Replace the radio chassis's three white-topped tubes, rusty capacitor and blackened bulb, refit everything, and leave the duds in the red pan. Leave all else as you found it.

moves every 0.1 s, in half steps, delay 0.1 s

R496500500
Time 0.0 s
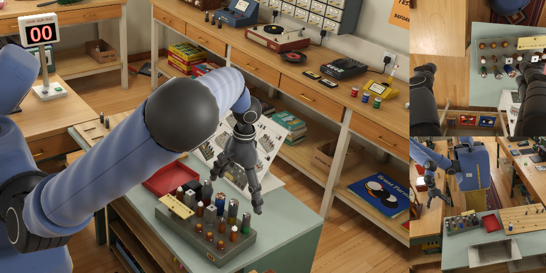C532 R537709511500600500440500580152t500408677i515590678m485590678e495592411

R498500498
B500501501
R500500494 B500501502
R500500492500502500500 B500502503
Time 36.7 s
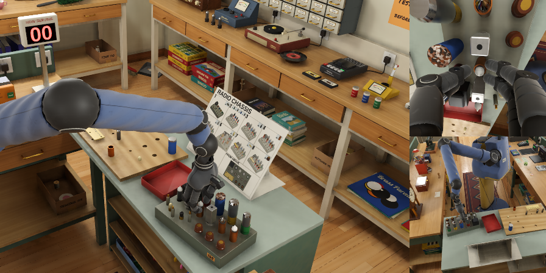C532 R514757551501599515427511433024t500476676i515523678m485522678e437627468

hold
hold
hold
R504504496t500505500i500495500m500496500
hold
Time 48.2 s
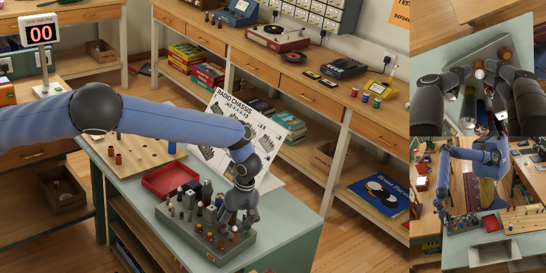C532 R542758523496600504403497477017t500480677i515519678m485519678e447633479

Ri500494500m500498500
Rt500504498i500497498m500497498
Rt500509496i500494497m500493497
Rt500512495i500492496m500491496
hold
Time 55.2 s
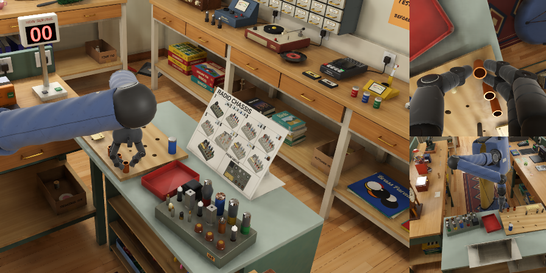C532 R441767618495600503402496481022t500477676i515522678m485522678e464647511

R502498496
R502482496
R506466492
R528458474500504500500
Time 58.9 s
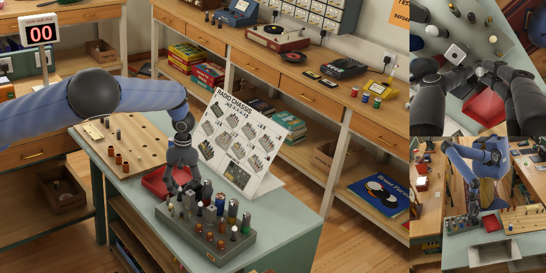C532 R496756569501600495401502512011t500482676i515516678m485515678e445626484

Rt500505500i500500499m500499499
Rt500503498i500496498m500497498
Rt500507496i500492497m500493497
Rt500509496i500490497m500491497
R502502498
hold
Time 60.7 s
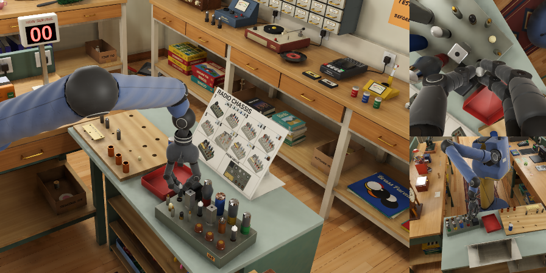C532 R496753569501600495401502512004t500486676i515514678m485511677e444625484

R500480498t500511495i500490496m500491497e501496510
R500458504500496500500t500510496m500492497e495486510
R495450520500484500500t500509496i500491496m500493497
R492456538502472500500i500492497
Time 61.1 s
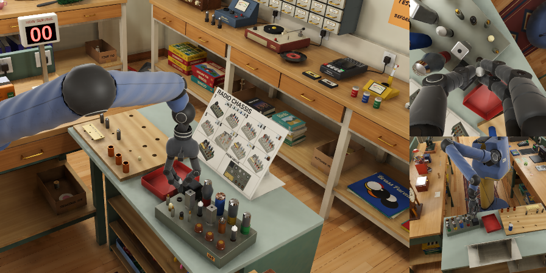C532 R496745571502600495400502506004t500486676i515514678m485511678e442622484

R489478547502466502500t500508497m500494498
R487500551502464502500
R487514553502464502500
R487520553502464502500
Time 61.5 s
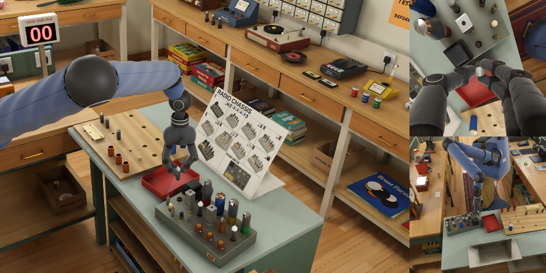C532 R493743583502600496402501480004t500486676i515514678m485511678e444621490

R487524553504462502500
R489528553504462502500t500508497i500493498
R489530551502464502500
R487532553502464502500
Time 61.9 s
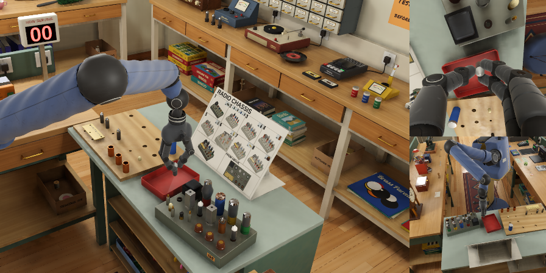C532 R489748595501600498412500453004t500485676i515514678m485511678e449624499

R487532551504464502500i500493497
R489532545504466502500
R492526534502474500500
R495520524502482500500
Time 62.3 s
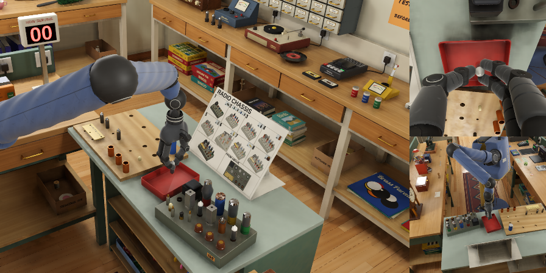C532 R487754605500600499426500433004t500485676i515514678m485511678e454627507

R497510512502490500500
R500504502
hold
hold
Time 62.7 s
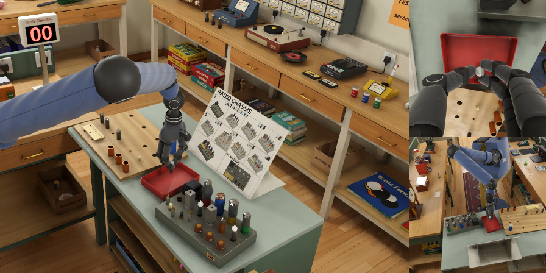C532 R486755607500600500429500430004t500485676i515514678m485511678e454628508

R506508502494500496500
R507514508489500489500
R509518513485500483500e524522570
R509518513481500481500e525524580
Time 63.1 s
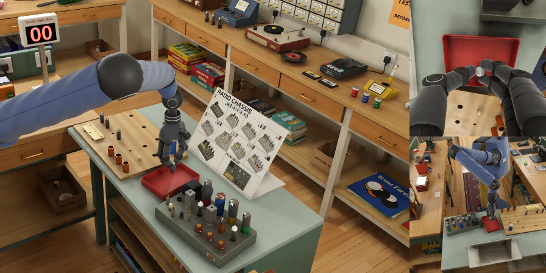C532 R487757609508599493429500430004t500485676i515514678m485511678e457629515

R511518513481500481500e520514591
R509518513481498481500
R509518511483498483500
R509516511483500483500
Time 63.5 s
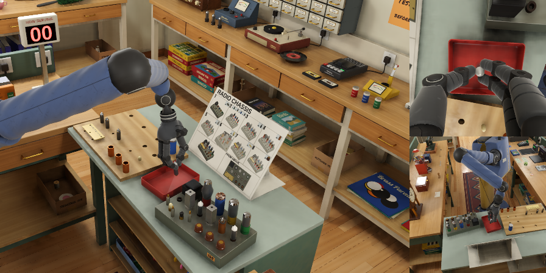C532 R489760612521596479429500429004t500485676i515514678m485511678e459630531

R511516511483500483500
R511518511483500483500
R509518511483500483500
R509516511485500483500
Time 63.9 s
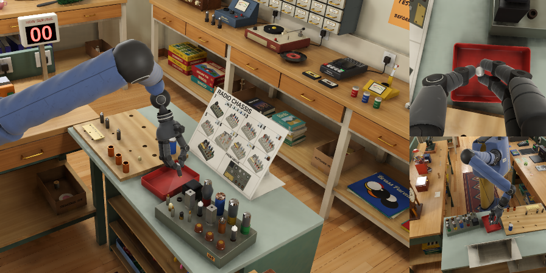C532 R492763615533589467429500429004t500486676i515514678m485511678e459630549

R509516511485500483500
R511518511483498483500
R510520507487498485500
R504526500e482502573
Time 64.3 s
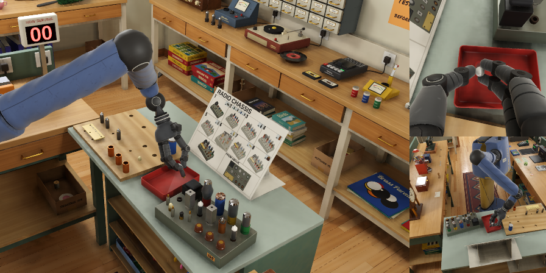C532 R494767617543580457429500429004t500486676i515514678m485511678e456631567

R502522494e483496549
R502512494e490500533
hold
hold
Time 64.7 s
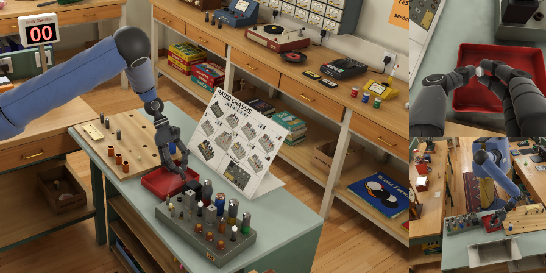C532 R494769617544579457430500429004t500486676i515514678m485511678e455630570

hold
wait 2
R502500496
hold
hold
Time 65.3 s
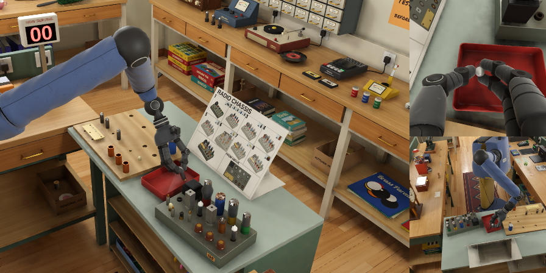C532 R494769617544579458430501429004t500486676i515514678m485511678e455630570

hold
Rt500504499i500496499m500497499
Rt500501500i500499500m500499500e484490539
Rt500499500i500502500m500502500e479486541
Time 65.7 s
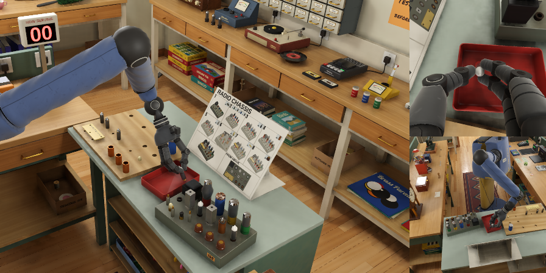C532 R494769617544579457430501429005t500485677i515514679m485511678e454629570

Rt500497500i500503500m500503500
R502500498500500500500t500496500i500504500m500504500
Rt500492500i500508500m500510500
Rt500494500i500507499m500512500
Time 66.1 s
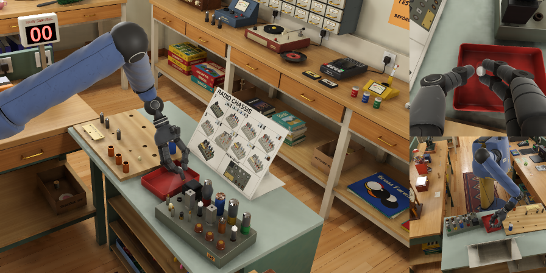C532 R494769617544579457430500429015t500480677i515519679m485516678e453628572

Ri500506499m500511500
Rm500508500
Ri500501500m500503500
Ri500498500m500498500
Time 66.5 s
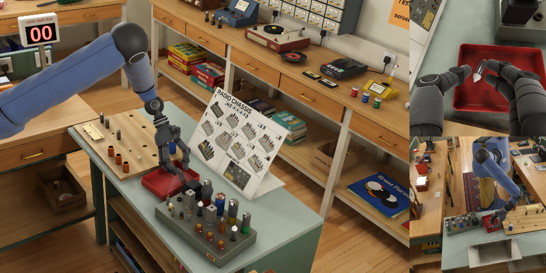C532 R494769617544579457430500429027t500476677i515525678m485526678e453628572

Rm500496500e484492535
R502498496502500502500e478482531
R500490498506500506500e481476511
R502478496511500511500e491476479
